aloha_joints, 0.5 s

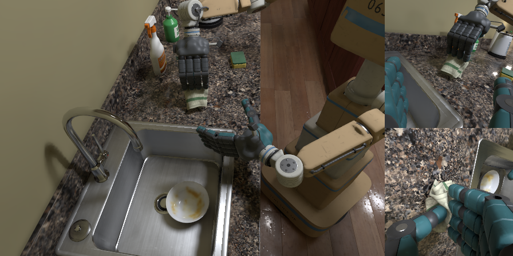R joints 17 49 86 -109 85 130, 548 -414 979, 28 39 -88, 52 70 48, 1, tips 0 -17 180, 43 10 184, 14 10 184, -14 10 184, -43 10 184. L joints 45 -5 33 89 -74 -1, 592 -168 991, 0 -99 -11, -97 -2 23, 156, tips 0 97 180, 43 -93 183, 14 -93 183, -14 -93 183, -43 -93 183. Torso joints 630. Camera 974 258 1650, -32 -56 -77, -81 58 -8
[0.785, -0.080, 0.570, 1.557, -1.298, -0.019, 1.00, 0.000, 0.097, 0.180, 0.043, -0.093, 0.183, 0.014, -0.093, 0.183, -0.014, -0.093, 0.183, -0.043, -0.093, 0.183, 0.296, 0.854, 1.497, -1.898, 1.484, 2.266, 0.01, 0.000, -0.017, 0.180, 0.043, 0.010, 0.184, 0.014, 0.010, 0.184, -0.014, 0.010, 0.184, -0.043, 0.010, 0.184, 0.630]

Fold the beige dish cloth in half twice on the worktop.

[0.785, -0.080, 0.570, 1.557, -1.298, -0.019, 1.00, 0.000, 0.097, 0.180, 0.043, -0.093, 0.183, 0.014, -0.093, 0.183, -0.014, -0.093, 0.183, -0.043, -0.093, 0.183, 0.221, 0.895, 1.500, -1.658, 1.297, 2.176, 0.00, 0.000, 0.003, 0.171, 0.043, 0.001, 0.180, 0.014, 0.001, 0.180, -0.014, 0.001, 0.180, -0.043, 0.001, 0.180, 0.630]
